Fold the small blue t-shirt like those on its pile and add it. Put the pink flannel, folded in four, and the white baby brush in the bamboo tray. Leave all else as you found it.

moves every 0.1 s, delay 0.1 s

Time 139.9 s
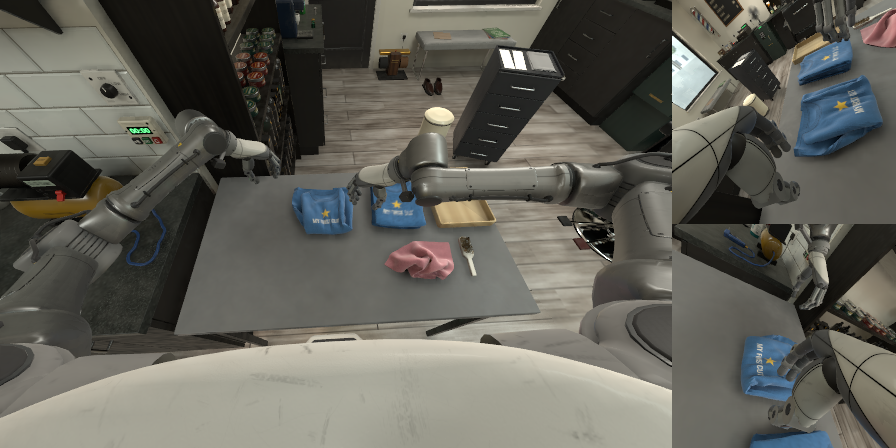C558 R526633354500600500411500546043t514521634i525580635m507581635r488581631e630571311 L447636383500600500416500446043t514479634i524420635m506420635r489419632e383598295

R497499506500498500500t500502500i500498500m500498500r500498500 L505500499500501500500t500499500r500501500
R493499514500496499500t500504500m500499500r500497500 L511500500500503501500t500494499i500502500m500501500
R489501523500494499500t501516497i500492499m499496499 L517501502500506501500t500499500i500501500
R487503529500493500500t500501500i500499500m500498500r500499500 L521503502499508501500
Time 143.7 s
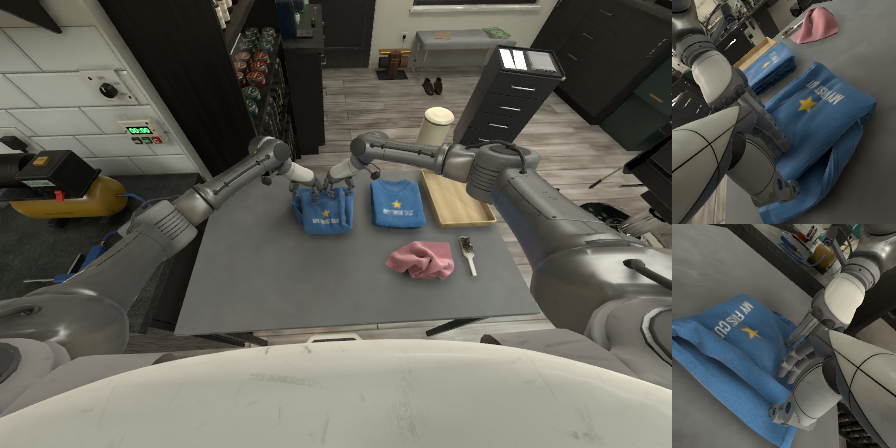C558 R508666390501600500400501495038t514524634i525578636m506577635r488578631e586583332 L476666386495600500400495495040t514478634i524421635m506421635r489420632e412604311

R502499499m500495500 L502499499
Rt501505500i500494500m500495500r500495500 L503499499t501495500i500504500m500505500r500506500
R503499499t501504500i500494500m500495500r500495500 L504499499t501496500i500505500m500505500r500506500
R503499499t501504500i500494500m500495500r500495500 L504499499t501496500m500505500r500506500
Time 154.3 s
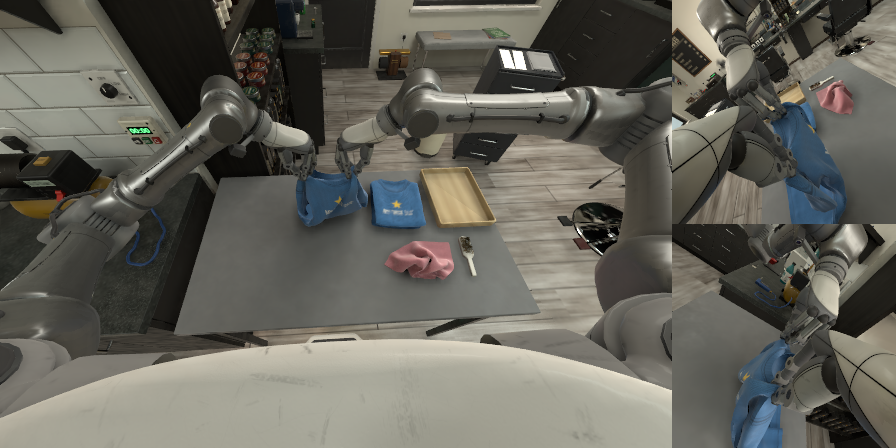C558 R514608362493600500401493513000t517540635i526553636m510558638r489551632e621550322 L482608360507600501403507477000t517456635i525450634m510444638r489448631e390592306

R500470504t506543478 L499471505500499500500t505460479
R500471505500501500500t506543478 L499472505t505460479
R500471506t506543478 L500472506500499500500t505460479
R499472507500501500500t506543478 L500473508500499500500t505460479
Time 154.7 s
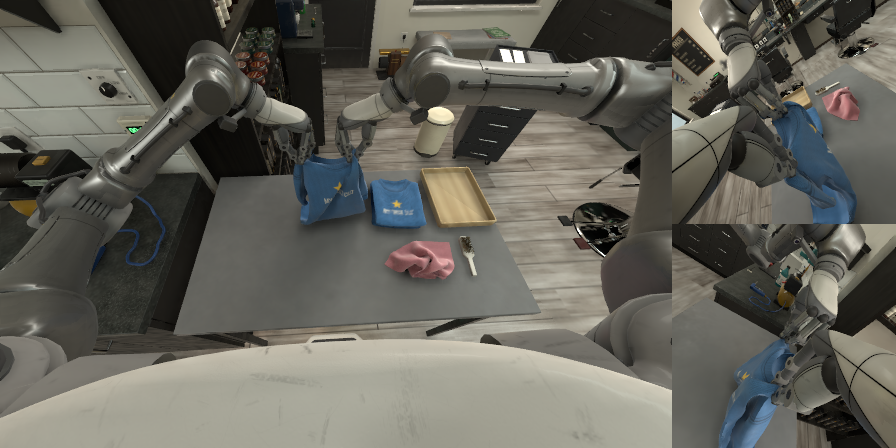C558 R514596364493600500401493514000t517540635i526553636m510558638r489551632e621543322 L482596362507600501403507476000t517456635i525450634m510444638r489448631e390585310

R499473508t506543478 L500473509t505460479
R499473509500501500500t506543478 L499474509500499500500t505460479
R499474509t506543478 L499475510t505460479
R499476511t506543478 L499477512t505460479
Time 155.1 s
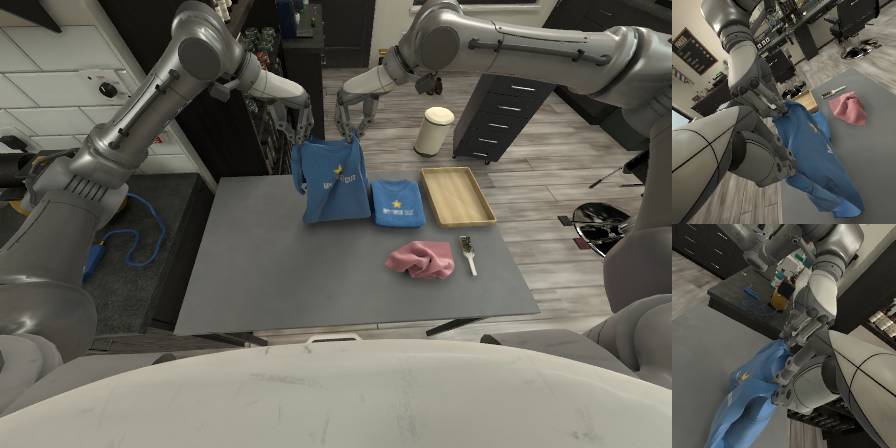C558 R514584368493600500401493515000t517540635i526553636m510558638r489551632e619538323 L482586366507600500404507474000t517456635i525450634m510444638r489448631e392578314

R499477514t506543478e490490506 L500477514t505460479
R499478516t506543478e488489507 L499478516t505460479
R499478518t506543478 L499478518t505460479
R499478519t506543478 L498479519t505460479
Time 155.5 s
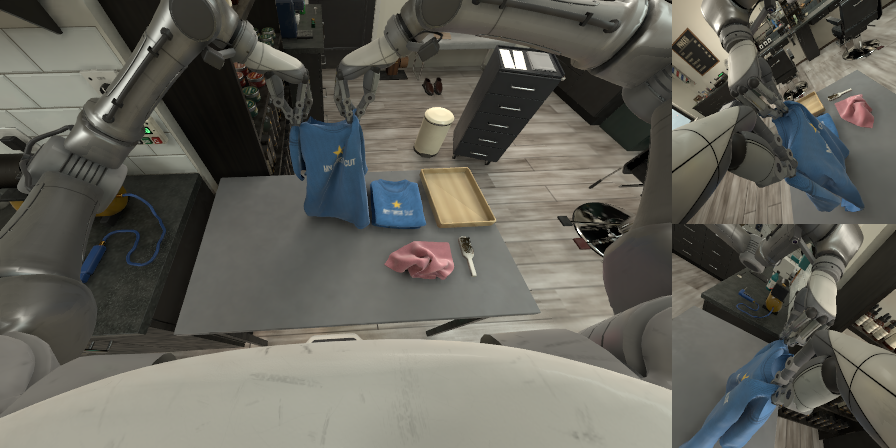C558 R513576374493600499401493515000t517540635i526553636m510558638r489551632e616534325 L482577373507600500404506475000t517456635i525450634m510444638r489448631e395571319

R499478519t506543478 L499479519t505460479
R499478518t506543478 L499478518t505460479
R498477517t506543478 L499477517t505460479
R499477516t506543478 L499477515t505460479
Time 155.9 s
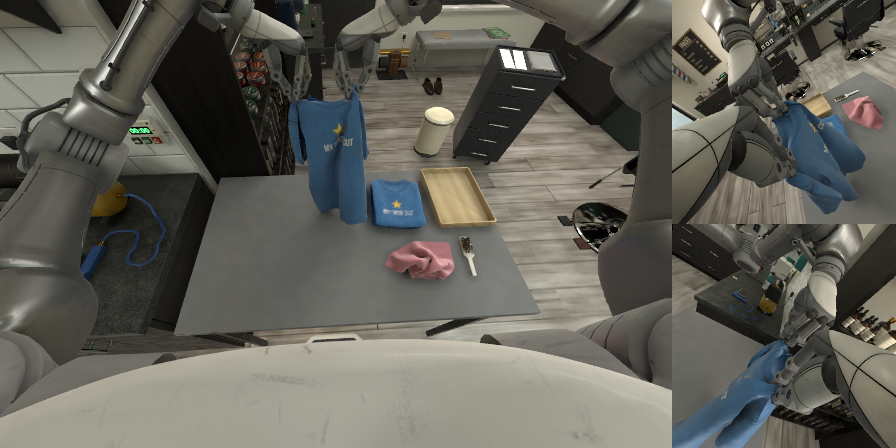C558 R513568382493600499401493515000t517540635i526553636m510558638r489551632e611531327 L481569380507600500403507475000t517456635i525450634m510444638r489448631e399564323

R499476514t506543478 L499477513t505460479
R499475513t506543478 L499475512t505460479
R499475512t506543478 L499475511t505460479
R499477510501501499500t506543478 L500477510t505460479
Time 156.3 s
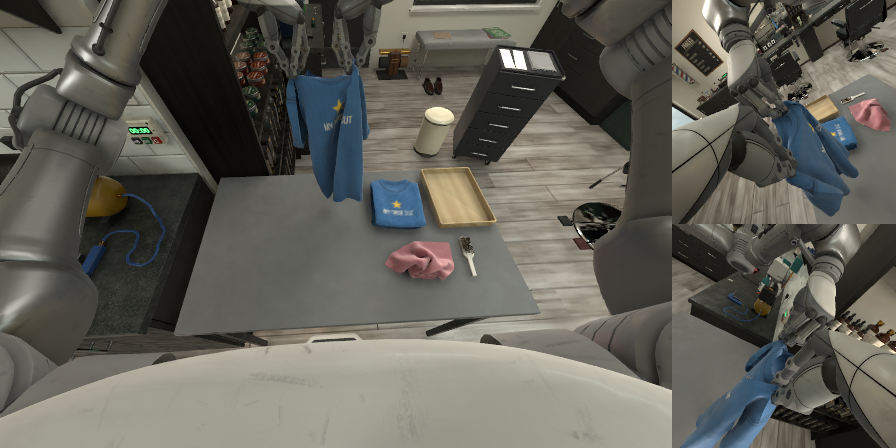C558 R512558388492600499401493515000t517540635i526553636m510558638r489551632e605528330 L481560387507600500404507474000t517456635i525450634m510444638r489448631e404556326

R500480508t506543478e486489504 L500481508t505460479
R500484505t506543478e489492503 L499485505t505460479
R500490503500500500500t506543478e491496503 L499490503t505460479
Rt506543478 L500495501t505460479
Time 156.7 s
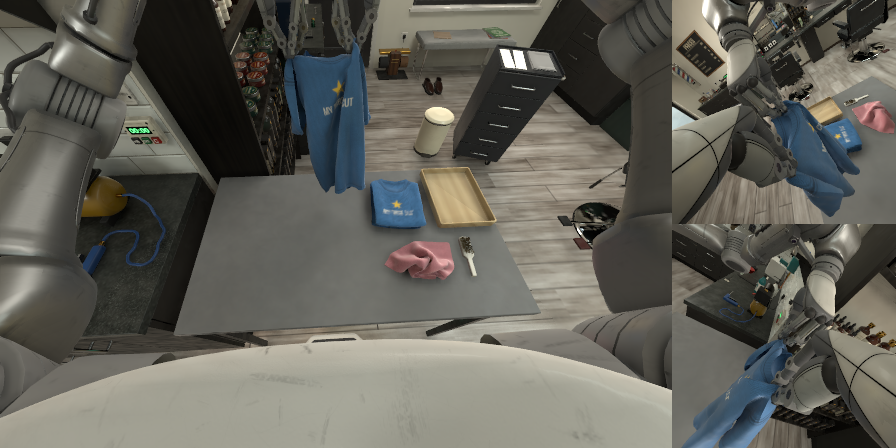C558 R512550393493600500402493516000t517540635i526553636m510558638r489551632e601523331 L480551391507600500404507475000t517456635i525450634m510444638r489448631e408550329

R500498499t506543478 L500498499t505460479
Rt506543478 Lt505460479
Rt506543478 Lt505460479
Rt506543478 Lt505460479 B499502500
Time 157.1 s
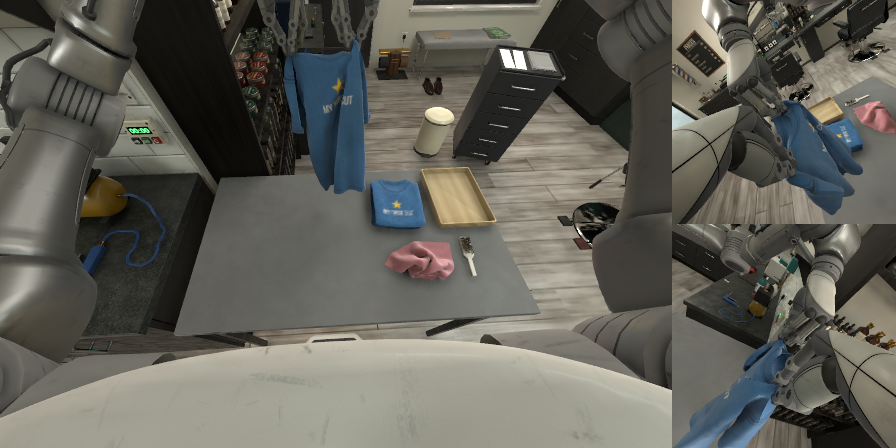C558 R512549393493600500402493516000t517540635i526553636m510558638r489551632e600523331 L481551392507600501404507474000t517456635i525450634m510444638r489448631e408549329

Rt506543478 Lt505460479 B495509500
Rt506543478 Lt505460479 B488522500
Rt506543478 Lt505460479 B480535500
Rt506543478 Lt505460479 B474544500
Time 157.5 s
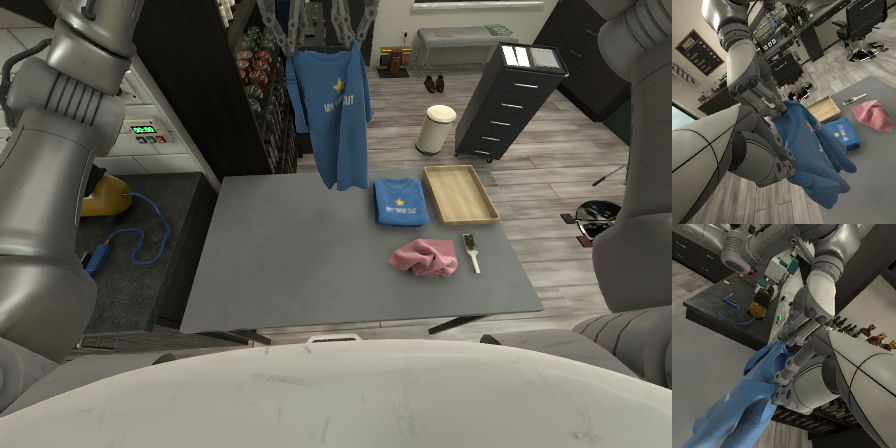C558 R512550393492600499402493516000t517540635i526553636m510558638r489551632e599523331 L480551391506600500403506474000t517456635i525450634m510444638r489448631e407549328

Rt506543478 Lt505460479 B472549501
Rt506543478 Lt505460479 B472549501
Rt506543478 Lt505460479 B475544500
Rt506543478 Lt505460479 B480534500
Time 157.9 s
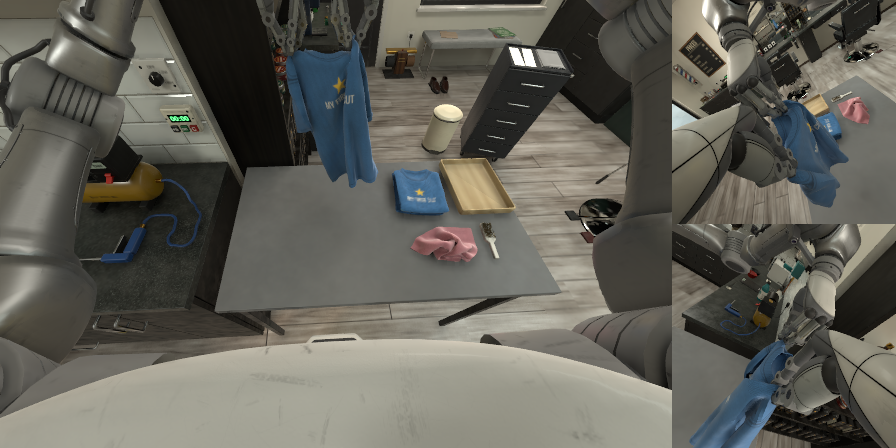C558 R512548393494600500401494516000t517540635i526553636m510558638r489551632e604523334 L481550392507600501404507474000t517456635i525450634m510444638r489449631e412549331

Rt506543478 Lt505460479 B488522500
Rt506543478i492478489 Lt505461479
Rt506543478 Lt505462479
Rt506543478 Lt505462479
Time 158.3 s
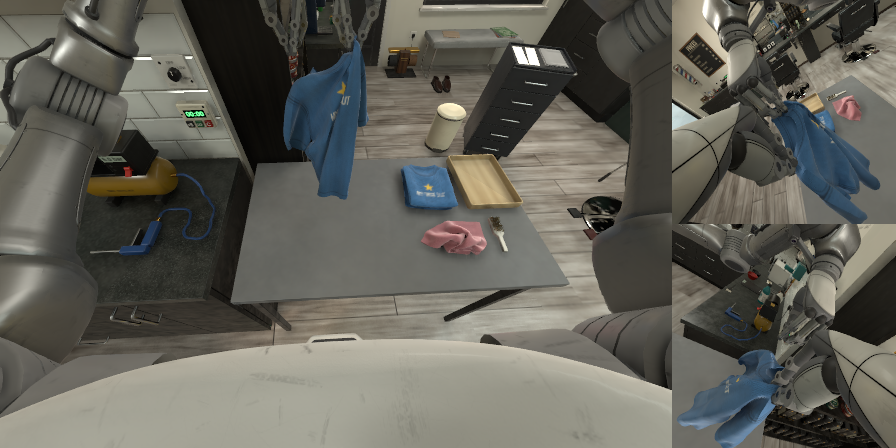C558 R513549394493600500402494516000t517540635i526553636m510558638r489551632e601523332 L481551392507600501404507474000t518454634i525449635m508449635r489449631e410549330

Rt506543478 Lt505463479
Rt506543478 Lt500499500i499498500m498497500r500496500
Rt506543478 Lt500499500i499497501
Rt506543478 Lt500499500
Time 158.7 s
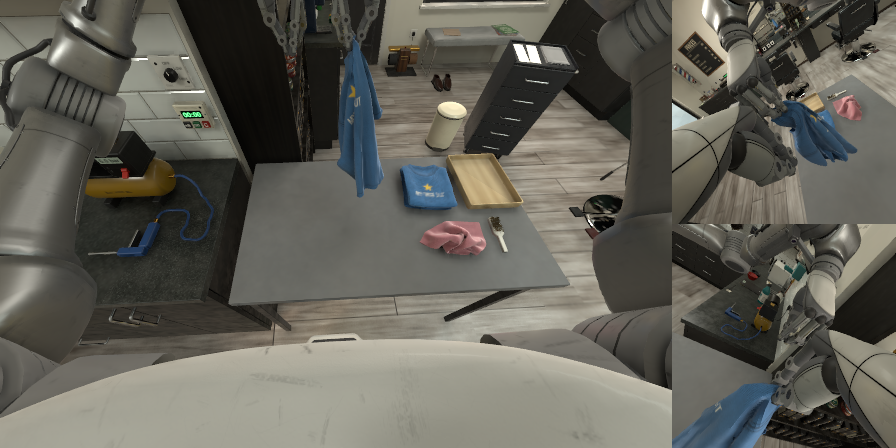C558 R512549393493600500402493516000t517540635i526553636m510558638r489551632e600523331 L480551392507600501404507474000t518455635i525446635m507447636r489447631e408549329

Rt506543478 Lt501494498i499502499m500500499
Rt506543478 Lt501495498
Rt506543478
Rt506543478 Lt500495499
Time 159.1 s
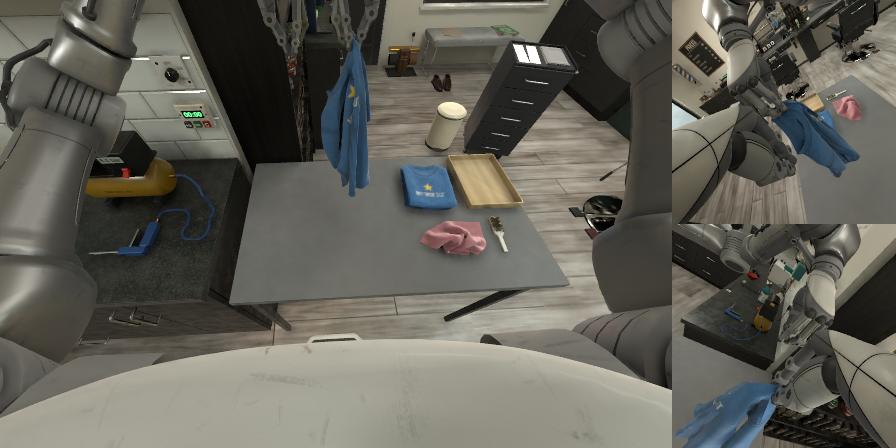C558 R512549393493600500402493516000t517540635i526553636m510558638r489551632e600523331 L480551392507600501404507474000t518454634i525444636m507446635r489445631e408549329

Rt506543478 Lt500496499
Rt506543478
Rt506543478 Lt500498499i500502499
Rt506543478
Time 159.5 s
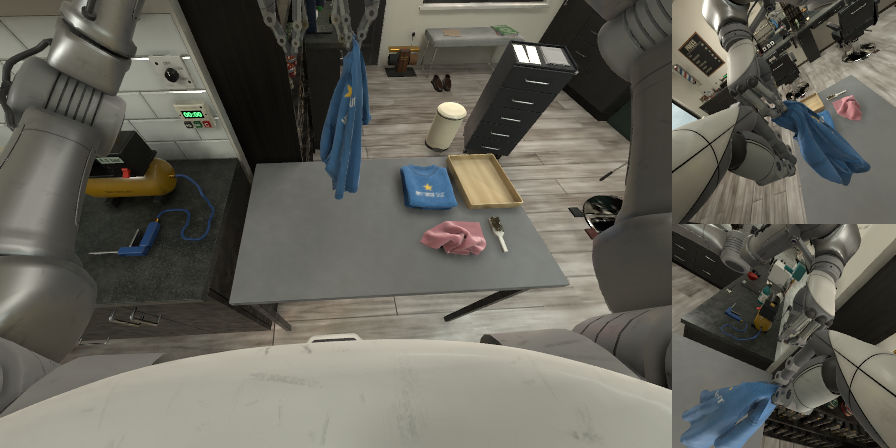C558 R512549393493600500402493516000t517540635i526553636m510558638r489551632e600523331 L481551392507600501404507474000t518454635i525444636m507445635r489445631e408549329

Rt506543478
Rt506543478 Lt501496499
Rt506543478 Li499503499
Rt506543478
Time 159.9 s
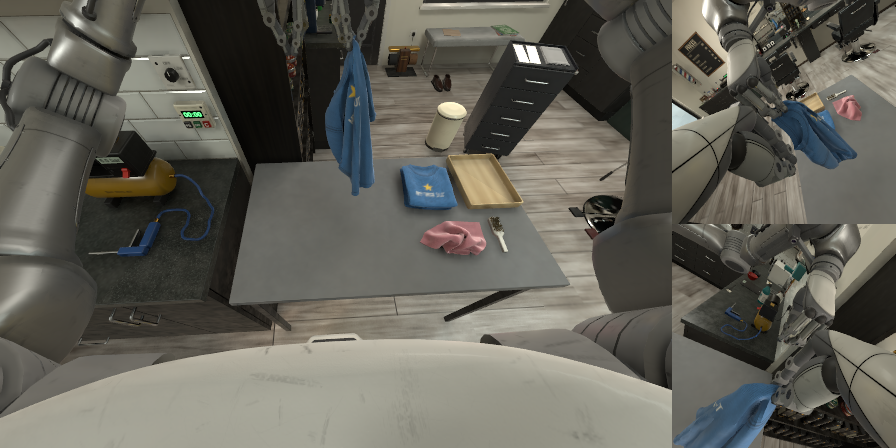C558 R512549393493600500402493516000t517540635i526553636m510558638r489551632e600523331 L481551392507600501404507474000t518454634i526444636m507446635r489445631e408549329

Rt506543478 Lt501497499
Rt506543478 Li499502499
Rt506543478
Rt506543478
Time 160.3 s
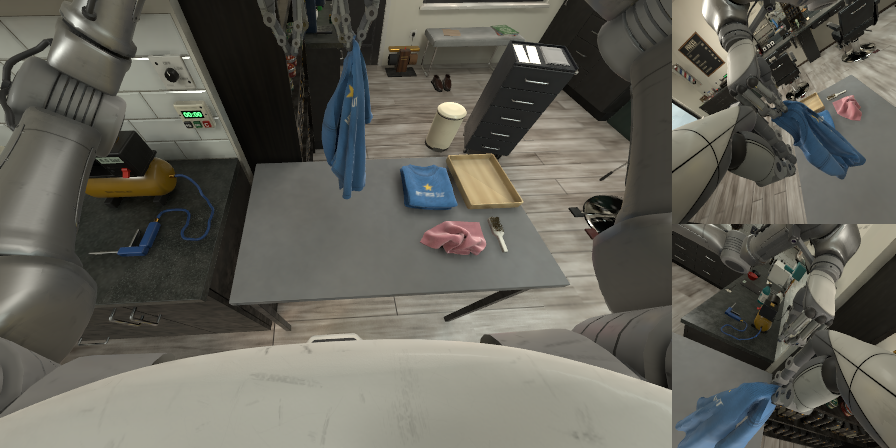C558 R512549393493600500402493516000t517540635i526553636m510558638r489551632e600523331 L481551392507600501404507474000t518454634i525444636m507445635r489445631e408549329

Rt506543478 Li500503499
Rt506543478
Rt506543478
Rt506543478
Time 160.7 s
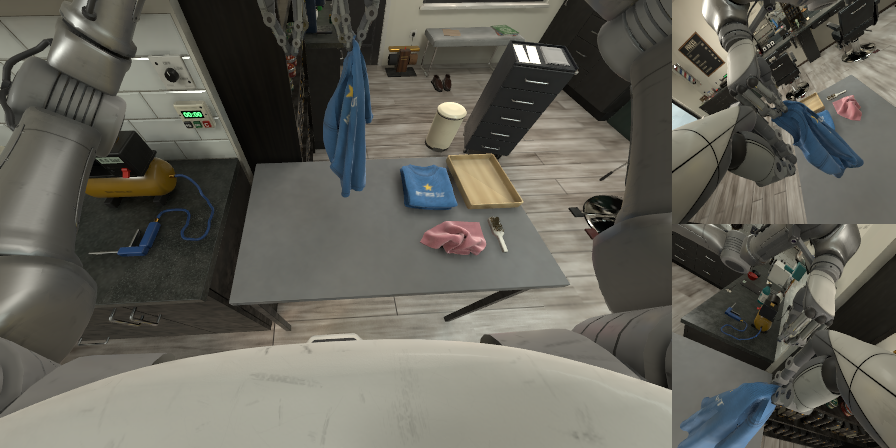C558 R512549393493600500402493516000t517540635i526553636m510558638r489551632e600523331 L481551392507600501404507474000t518454634i526444636m507445635r489445631e408549329

Rt506543478
Rt506543478
Rt506543478
Rt506543478
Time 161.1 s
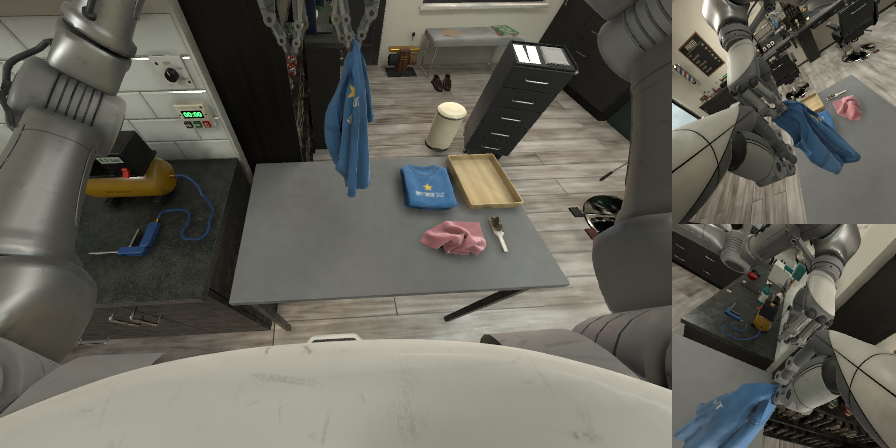C558 R512549393493600500402493516000t517540635i526553636m510558638r489551632e600523331 L481551392507600501404507474000t518454634i526444636m507445635r489445631e408549329

Rt506543478
Rt506543478
Rt506543478
Rt506543478
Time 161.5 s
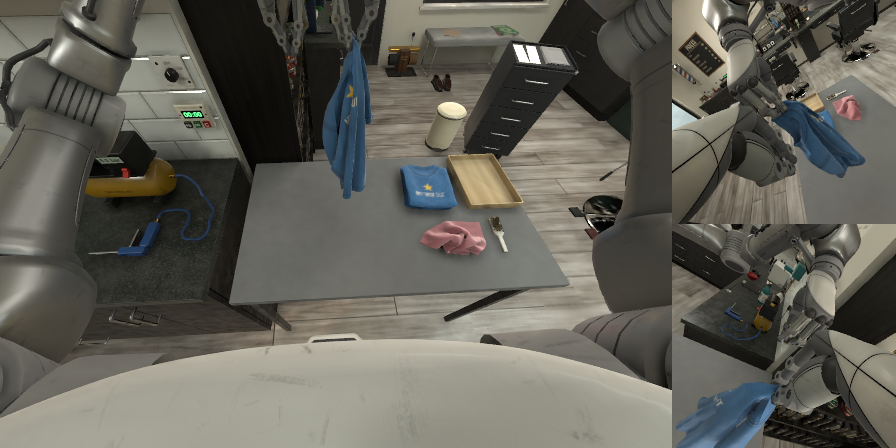C558 R512549393493600500402493516000t517540635i526553636m510558638r489551632e600523331 L481551392507600501404507474000t518454634i526444636m507445635r489445631e408549329

Rt506543478
Rt506543478
Rt506543478
Rt506543478
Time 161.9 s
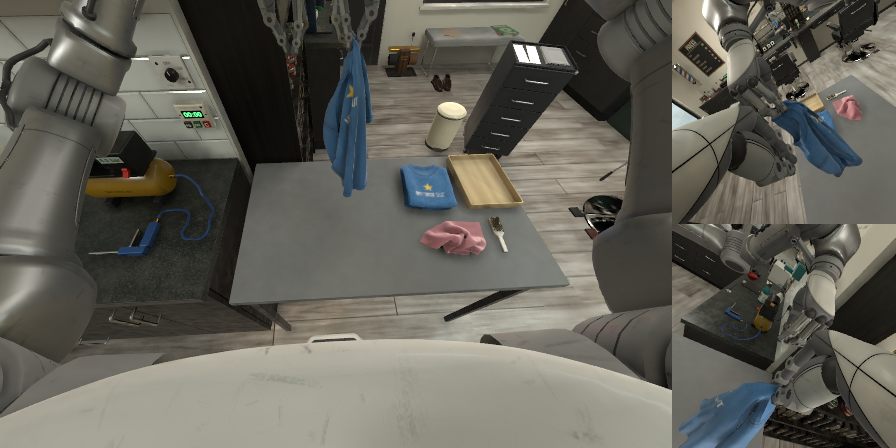C558 R512549393493600500402493516000t517540635i526553636m510558638r489551632e600523331 L481551392507600501404507474000t518454634i526444636m507445635r489445631e408549329

Rt506543478
Rt506543478
Rt506543478
Rt506543478
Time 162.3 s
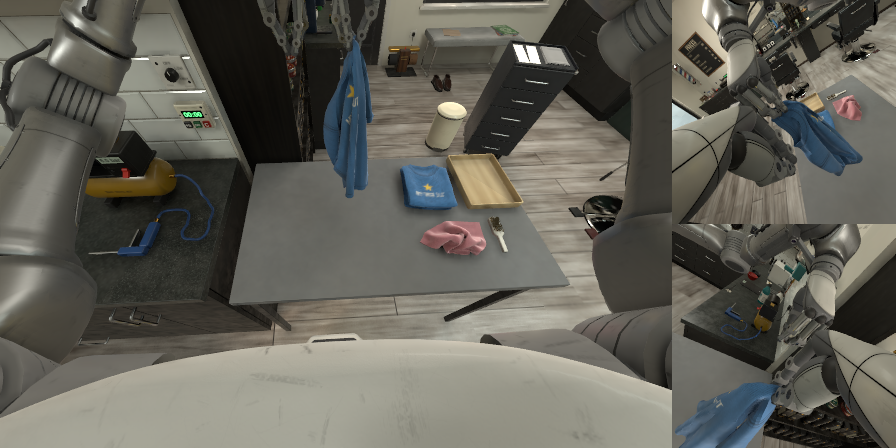C558 R512549393493600500402493516000t517540635i526553636m510558638r489551632e600523331 L481551392507600501404507474000t518454634i526444636m507445635r489445631e408549329

Rt506543478
Rt506543478
Rt506543478
Rt506543478
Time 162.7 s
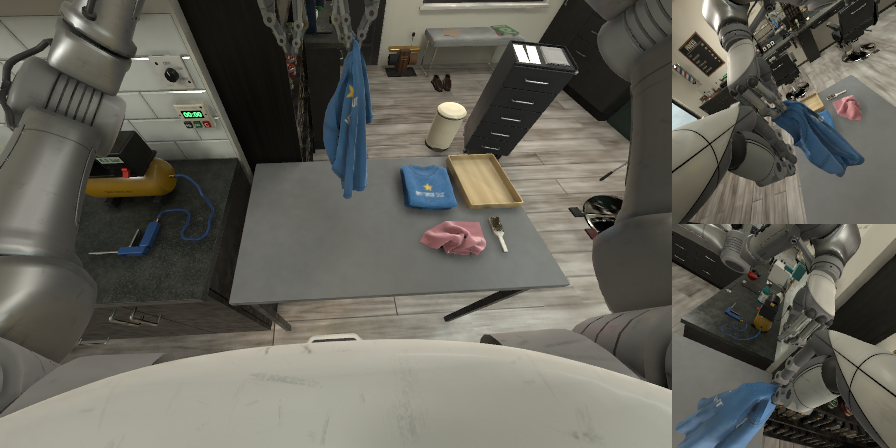C558 R512549393493600500402493516000t517540635i526553636m510558638r489551632e600523331 L481551392507600501404507474000t518454634i526444636m507445635r489445631e408549329

Rt506543478
Rt506543478
Rt506543478
Rt506543478
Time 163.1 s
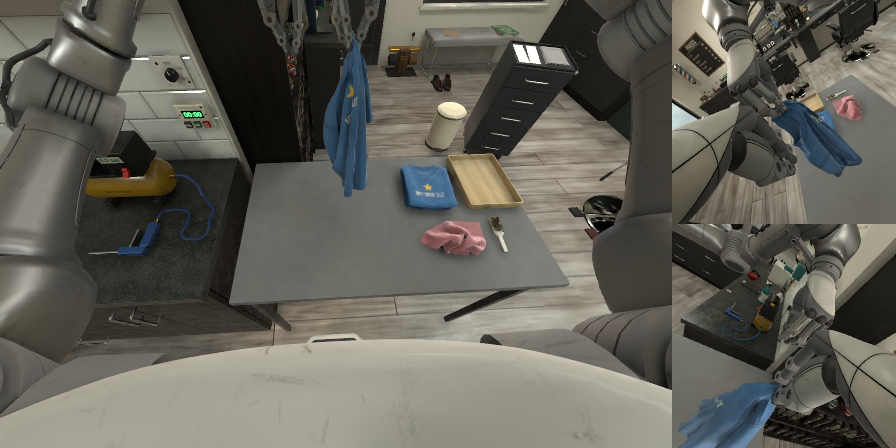C558 R512549393493600500402493516000t517540635i526553636m510558638r489551632e600523331 L481551392507600501404507474000t518454634i526444636m507445635r489445631e408549329

Rt506543478
Rt506543478
Rt506543478
Rt506543478
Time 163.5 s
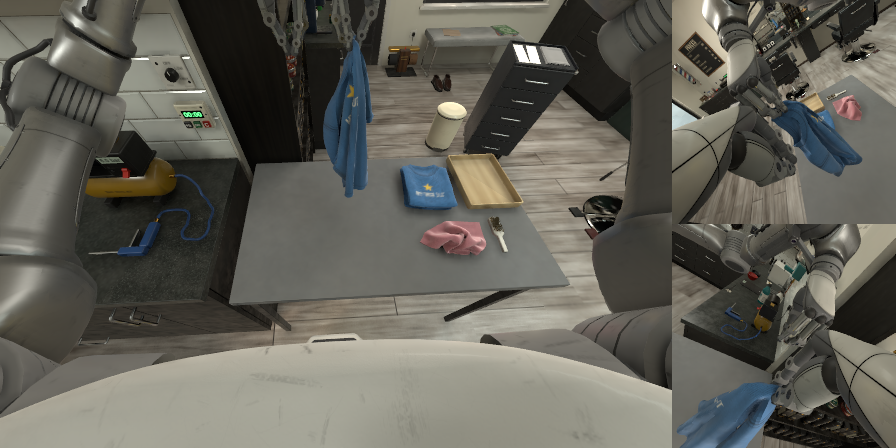C558 R512549393493600500402493516000t517540635i526553636m510558638r489551632e600523331 L481551392507600501404507474000t518454634i526444636m507445635r489445631e408549329

Rt506543478
Rt506543478
Rt506543478
Rt506543478
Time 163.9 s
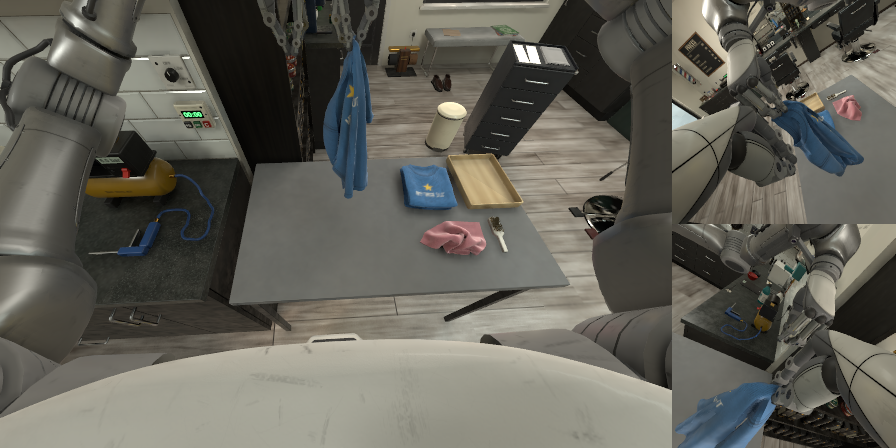C558 R512549393493600500402493516000t517540635i526553636m510558638r489551632e600523331 L481551392507600501404507474000t518454634i526444636m507445635r489445631e408549329

Rt506543478
Rt506543478
Rt506543478
Rt506543478
Rt506543478
Rt506543478
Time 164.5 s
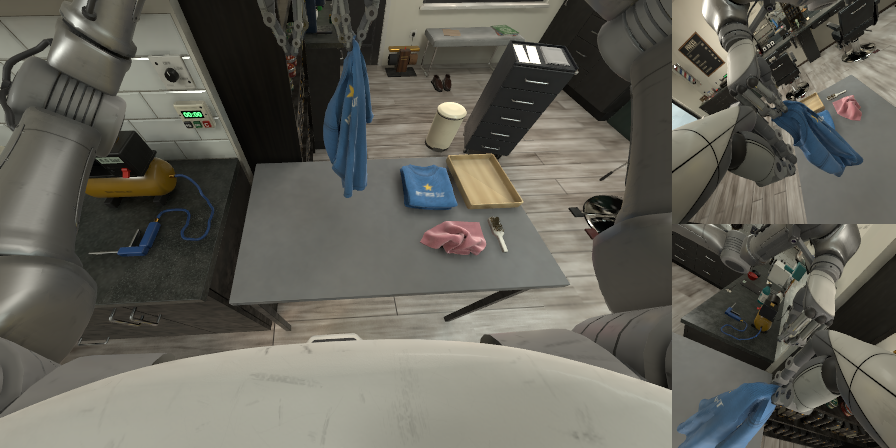C558 R512549393493600500402493516000t517540635i526553636m510558638r489551632e600523331 L481551392507600501404507474000t518454634i526444636m507445635r489445631e408549329

Rt506543478
Rt506543478
Rt506543478
Rt506543478
Rt506543478
Rt506543478
Rt506543478
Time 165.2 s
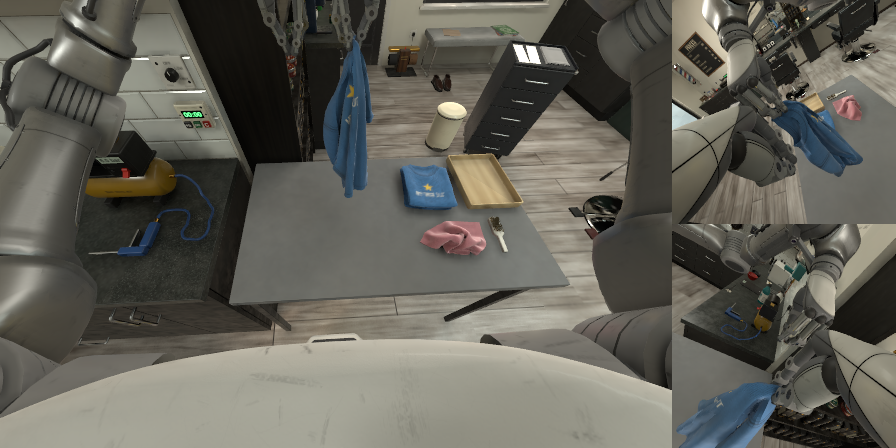C558 R512549393493600500402493516000t517540635i526553636m510558638r489551632e600523331 L481551392507600501404507474000t518454634i526444636m507445635r489445631e408549329

Rt506543478
Rt506543478
Rt506543478
Rt506543478
Rt506543478
Rt506543478
Rt506543478
Rt506543478
Rt506543478
Rt506543478
Rt506543478
Rt506543478
Rt506543478
Rt506543478
Rt506543478
Rt506543478
Rt506543478
Rt506543478
Rt506543478
Rt506543478
Rt506543478
Rt506543478
Rt506543478
Rt506543478
Rt506543478
Rt506543478
Rt506543478
Rt506543478
Rt506543478 L498501499498498499500t500503500i500497501m500495501r500495501
Rt506543478 L496504500496496499500t497517501i502484502m500487502r500483502
Rt506543478 L493508502493493498500t496522500i501476501m501476501r500472501
Rt506543478 L492511503491491497500t496526499i499479500m500474500r500479499
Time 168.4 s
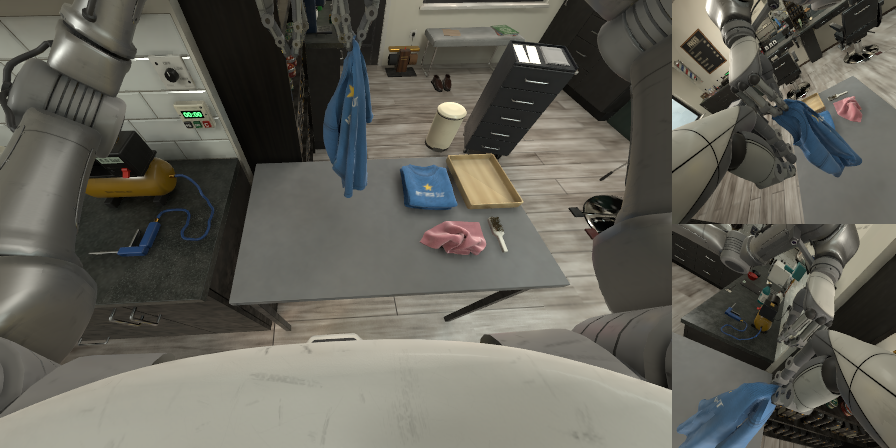C558 R512549393493600500402493516000t517540635i526553636m510558638r489551632e600523331 L480552392508600498404507472003t517459635i526439637m507440636r489438632e408549329

Rt506543478 L492514503488489496500i498484499m499483499
Rt506543478 L493516503487488496500i499492498m499492499r500494499
Rt506543478 L495517503487488495500t500502500i499496499
Rt506543478 L496518503486487495500
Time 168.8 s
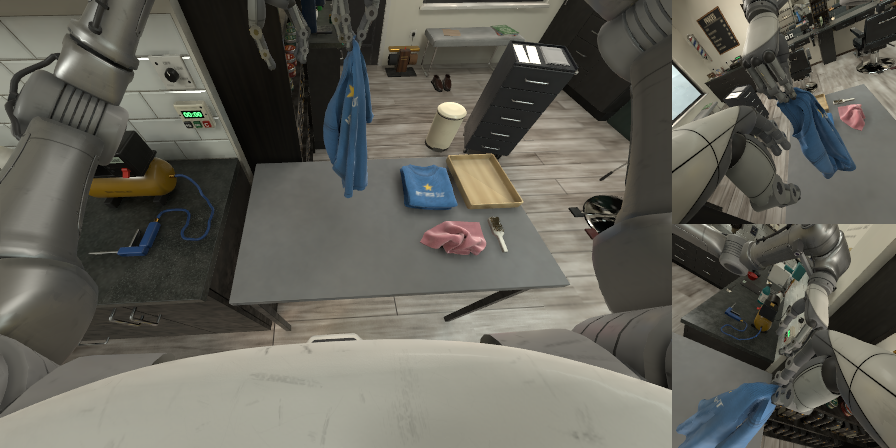C558 R512549393493600500402493516000t517540635i526553636m510558638r489551632e600523331 L477557393514598483410505456052t513484634i525415636m506415636r489416631e407553328

Rt506543478 L497518503486487495500
Rt506543478 L498518503487487495500
Rt506543478 L500519502488488493500
Rt506543478 L502519501489489490500
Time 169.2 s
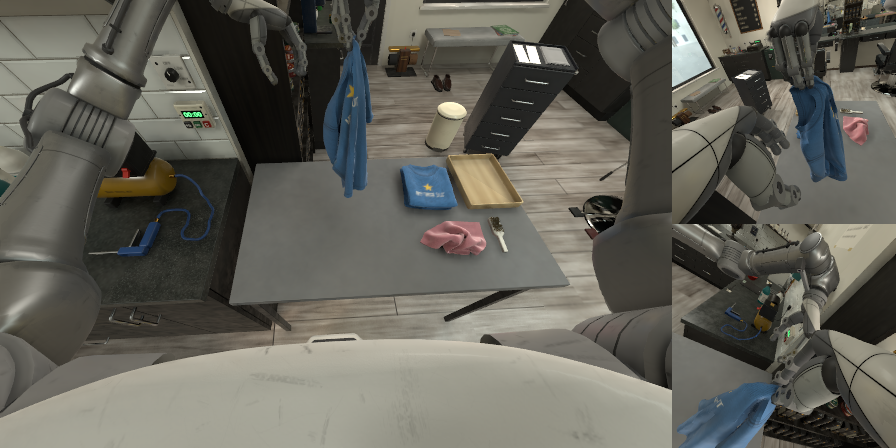C558 R512549393493600500402493516000t517540635i526553636m510558638r489551632e600523331 L476564394524592469419502442053t513484634i525414636m506414635r489414631e406558327

Rt506543478 L505520501489490488500
Rt506543478 L508521501489490487500
Rt506543478 L512522502489489488500
Rt506543478 L514522501490489488500
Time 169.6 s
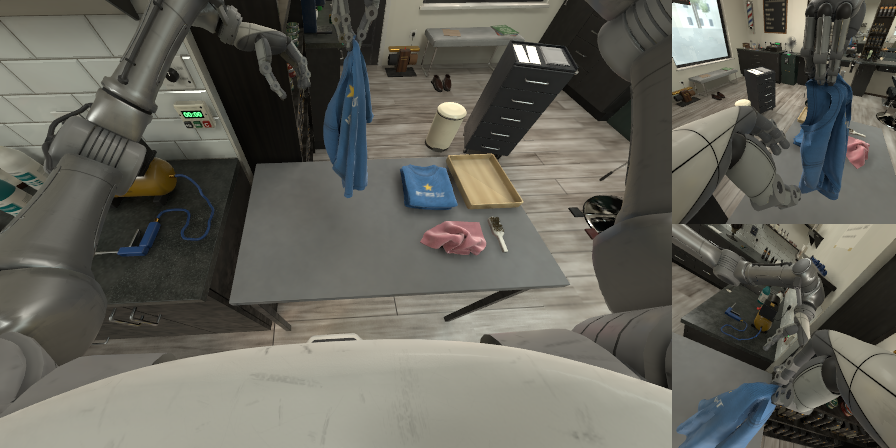C558 R512549393493600500402493516000t517540635i526553636m510558638r489551632e600523331 L479573395545579459431502428053t513484634i525414636m506414635r489414631e405569325

Rt506543478 L516520500490490489500
Rt506543478 L516519500491491489500
Rt506543478 L514515500493492491500
Rt506543478 L511511499495494494500
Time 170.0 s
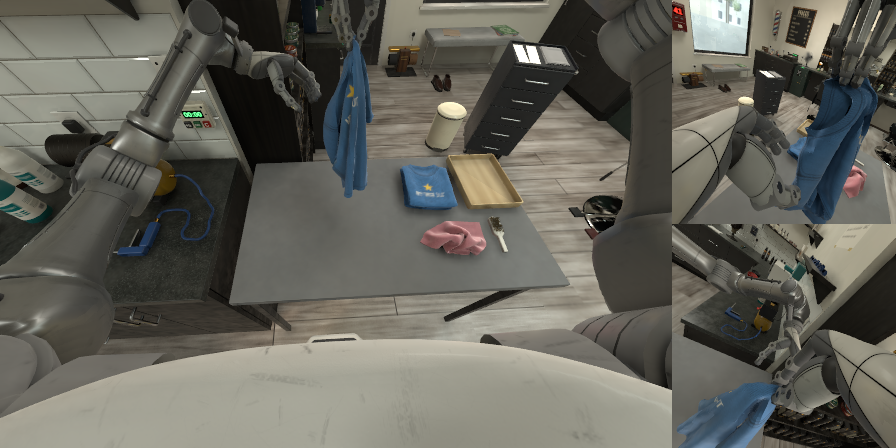C558 R512549393493600500402493516000t517540635i526553636m510558638r489551632e600523331 L486582396563564456442501418053t513484634i525414636m506414635r489414631e406580321

Rt506543478 L506505499497497496500
Rt506543478
Rt506543478
Rt506543478 L500499498
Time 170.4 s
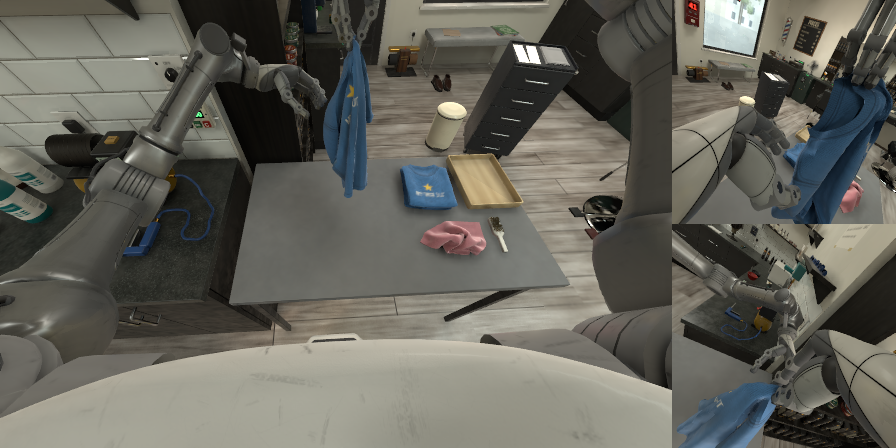C558 R512549393493600500402493516000t517540635i526553636m510558638r489551632e600523331 L489585397569557456446500416053t513484634i525414636m506414635r489414631e406584320

Rt506543478
Rt506543478
Rt506543478
Rt506543478
Rt506543478
Rt506543478
Rt506543478
Rt506543478
Rt506543478
Rt506543478
Rt506543478
Rt506543478
Rt506543478
Rt506543478
Rt506543478
Rt506543478
Rt506543478
Rt506543478
Rt506543478
Rt506543478
Rt506543478
Rt506543478
Rt506543478
Rt506543478
Rt506543478
Rt506543478
Rt506543478
Rt506543478
Rt506543478
Rt506543478
Rt506543478
Rt506543478
Rt506543478
Rt506543478
Rt506543478
Rt506543478
Rt506543478
Rt506543478
Rt506543478 L501500498
Rt506543478 L503502496
Rt506543478 L507505494
Rt506543478 L510507492
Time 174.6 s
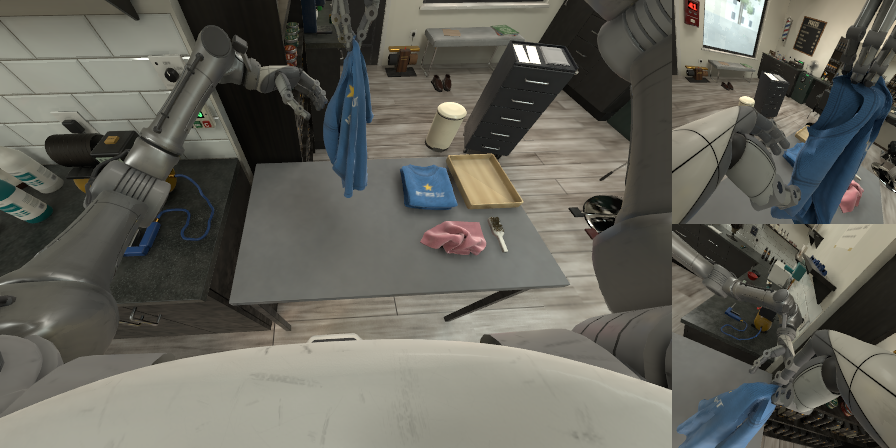C558 R512549393493600500402493516000t517540635i526553636m510558638r489551632e600523331 L490586396569557456447500415053t513484634i525414636m506414635r489414631e406585320

Rt506543478 L512509490
Rt506543478 L514511489
Rt506543478 L515511488
Rt506543478 L513510489
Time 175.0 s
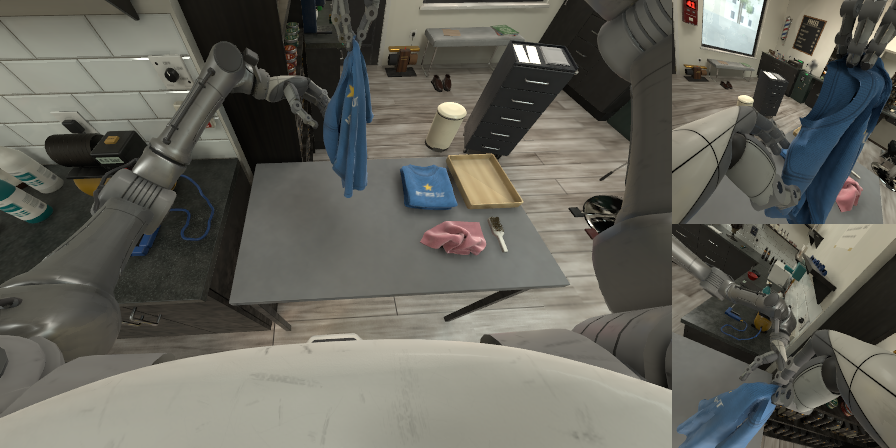C558 R512549393493600500402493516000t517540635i526553636m510558638r489551632e600523331 L495590392569557456446500416053t513484634i525414636m506414635r489414631e407589318

Rt506543478 L511509490e502505498
Rt506543478 L509507492
Rt506543478 L506504494
Rt506543478
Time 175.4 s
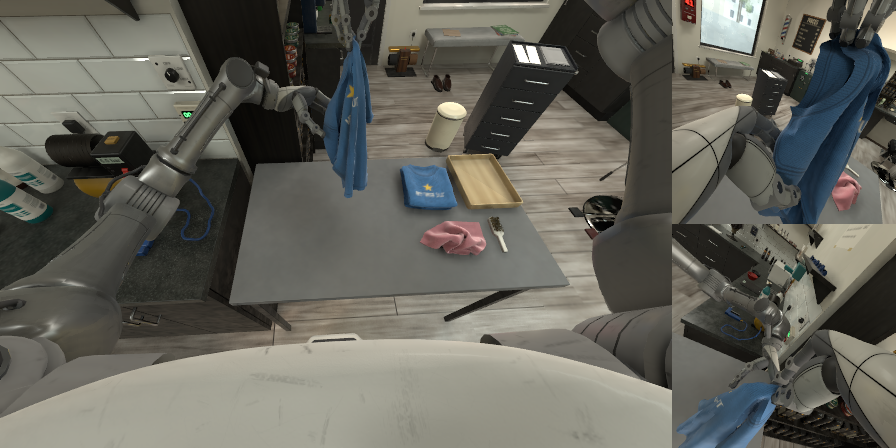C558 R512549393493600500402493516000t517540635i526553636m510558638r489551632e600523331 L500594389569557456446500416053t513484634i525414636m506414635r489414631e407592317

Rt506543478
Rt506543478
Rt506543478
Rt506543478 Lt501496500i500503500m500503500r500503500
Rt506543478 Lt501494500i500505500m500505500r500505500
Rt506543478 Li500505500m500505500r500505500
Rt506543478 Lt501496500i500506500m500505500r500505500
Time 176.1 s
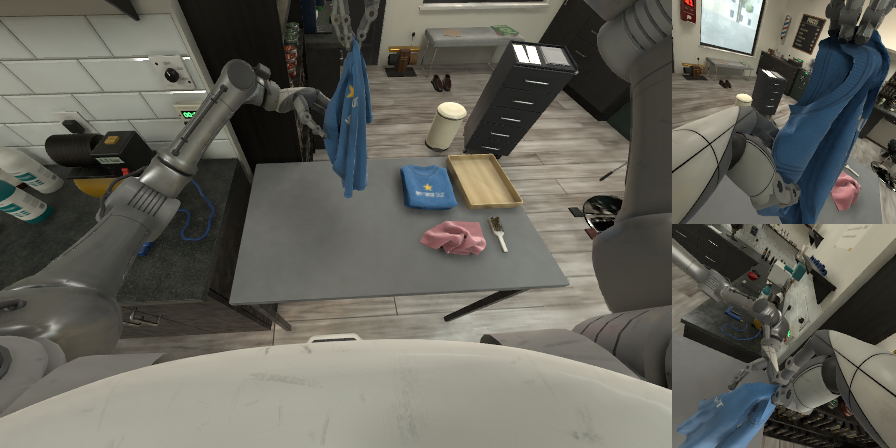C558 R512549393493600500402493516000t517540635i526553636m510558638r489551632e600523331 L500594389569557456446500416050t513482634i525416636m506416635r489415631e407592317

Rt506543478 Lt501497500i500506500m500505500r500505500
Rt506543478 Lt501497500i500506500m500505500r500505500
Rt506543478 Lt501497500i500506500m500505500r500505500
Rt506543478 Lt501496500i500506500m500505500r500505500
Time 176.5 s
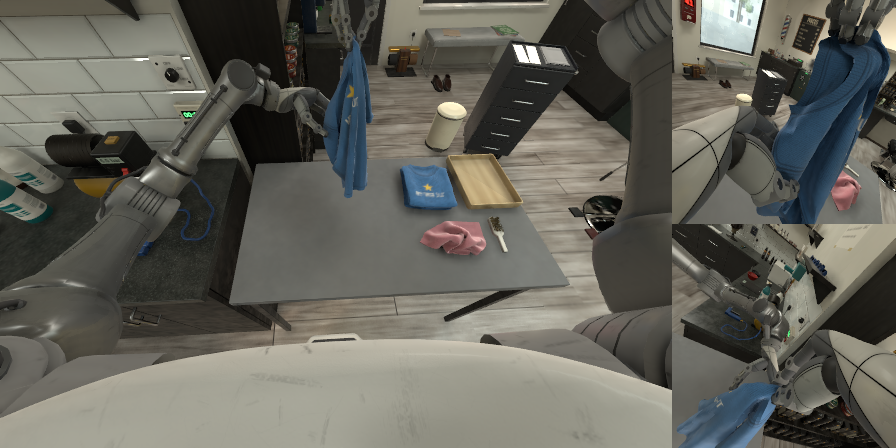C558 R512549393493600500402493516000t517540635i526553636m510558638r489551632e600523331 L500594389569557456446500416036t514476634i525424636m506424635r489423631e407592317

Rt506543478 Li500506500m500505500r500505500
Rt506543478 Lt501496500i500506500m500505500r500505500
Rt506543478 Lt501496500i500506500m500505500r500505500
Rt506543478 Li500506500m500505500r500505500
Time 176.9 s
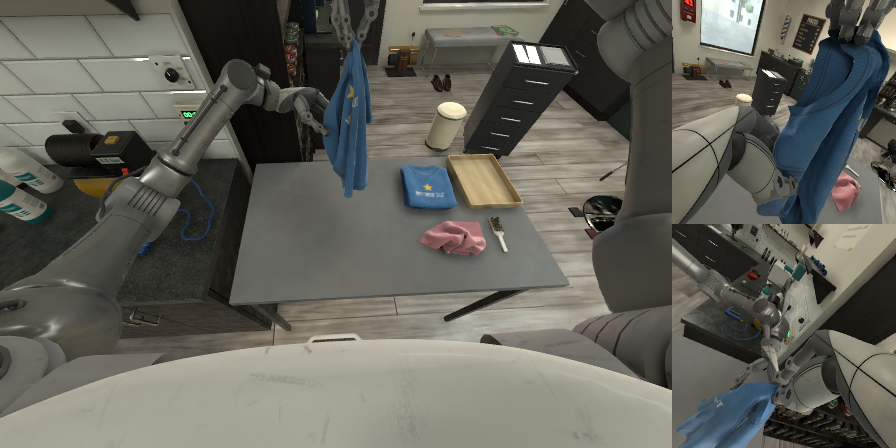C558 R512549393493600500402493516000t517540635i526553636m510558638r489551632e600523331 L500594389569557456446500416025t515472634i525432636m506430635r489429631e407592317

Rt506543478 Lt501496501i500506500m500505500r500505500
Rt506543478 Li500507500m500505500r500505500
Rt506543478 Lt501495500i500507500m500505500r500505500
Rt506543478 Lt501493500i500507500m500505500r500505500
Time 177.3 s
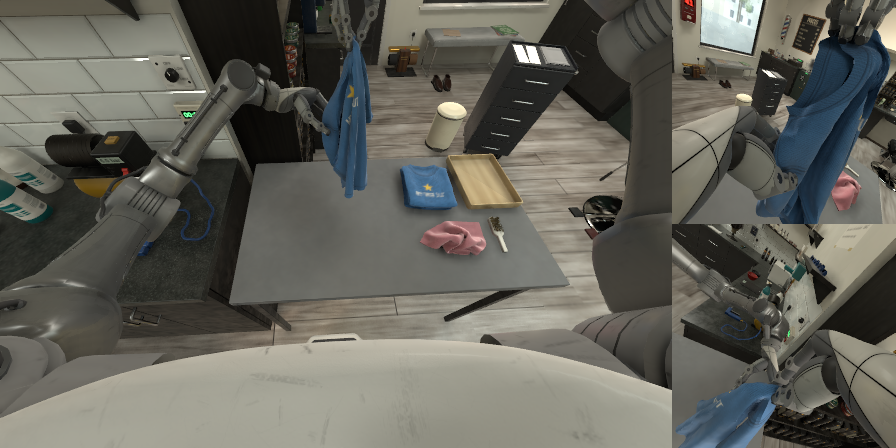C558 R512549393493600500402493516000t517540635i526553636m510558638r489551632e600523331 L500594389569557456446500416013t516467635i525439636m506436636r489435631e407592317

Rt506543478 Lt501493500i500507499m500505500r500505500
Rt506543478 Lt501494500i500506498m500505500r500505500
Rt506543478 Lt501494500m500506500r500505500
Rt506543478 Lt501493499m500506499r500505500
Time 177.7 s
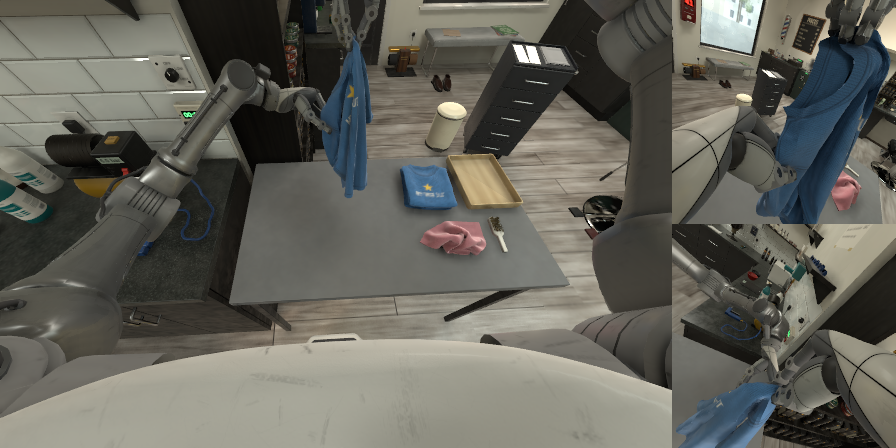C558 R512549393493600500402493516000t517540635i526553636m510558638r489551632e600523331 L500594389569557456446500416000t517461635i525446636m506443636r489442632e407592317

Rt506543478 Lt501492499m500505499r500505500
Rt506543478 Lt501492498m500502499
Rt506543478 Lt502484494i497508497m500505497
Rt506543478 Lt503475490i496513495m499508496
